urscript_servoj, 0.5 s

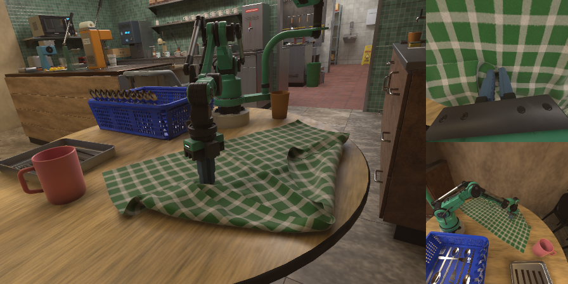R joints 23 60 123 0 89 -48, 408 -172 16, 1 -1 -100, -42 91 -1, 8. Camera 868 -243 278, -91 18 -36, 22 97 -8
servoj([0.3957, 1.0491, 2.1472, -0.0081, 1.5612, -0.8297])
rq_move(229)

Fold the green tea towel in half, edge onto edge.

servoj([0.4126, 1.0110, 2.0334, -0.0076, 1.5611, -0.8460])
rq_move(241)
